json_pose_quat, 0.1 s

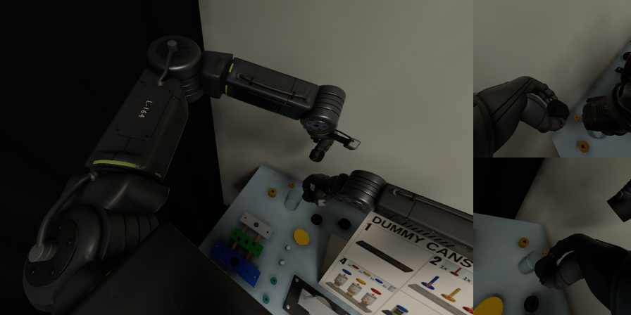R 497 3 179, 0 0 -100, 73 68 0, 31, tips 13 17 104, 20 61 105, 5 60 105, -8 36 47, -18 35 43. L 542 38 321, 0 0 -100, -98 21 0, 31, tips 13 -16 104, 20 -59 105, 5 -59 105, -8 -36 47, -18 -35 42. Base. Head 35 46. Camera 121 46 657, 57 40 -72, 57 -82 0
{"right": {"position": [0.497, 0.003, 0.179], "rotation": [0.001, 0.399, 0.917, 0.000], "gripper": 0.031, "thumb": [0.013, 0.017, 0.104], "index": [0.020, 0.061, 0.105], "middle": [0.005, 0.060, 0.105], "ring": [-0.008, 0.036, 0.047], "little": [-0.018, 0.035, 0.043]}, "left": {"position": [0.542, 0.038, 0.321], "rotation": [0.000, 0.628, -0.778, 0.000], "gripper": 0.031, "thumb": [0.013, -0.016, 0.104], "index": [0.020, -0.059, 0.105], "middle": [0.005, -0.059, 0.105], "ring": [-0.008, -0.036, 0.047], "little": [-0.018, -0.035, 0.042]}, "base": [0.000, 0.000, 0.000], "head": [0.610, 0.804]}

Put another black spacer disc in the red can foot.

{"right": {"position": [0.517, -0.045, 0.222], "rotation": [0.000, 0.419, 0.908, 0.000], "gripper": 0.017, "thumb": [0.014, 0.032, 0.101], "index": [0.019, 0.053, 0.104], "middle": [0.005, 0.053, 0.103], "ring": [-0.009, 0.036, 0.047], "little": [-0.017, 0.034, 0.043]}, "left": {"rotation": [0.001, 0.626, -0.780, 0.001], "gripper": 0.016, "thumb": [0.013, -0.031, 0.101], "index": [0.019, -0.052, 0.104], "middle": [0.005, -0.052, 0.103], "ring": [-0.008, -0.035, 0.047], "little": [-0.018, -0.035, 0.043]}}
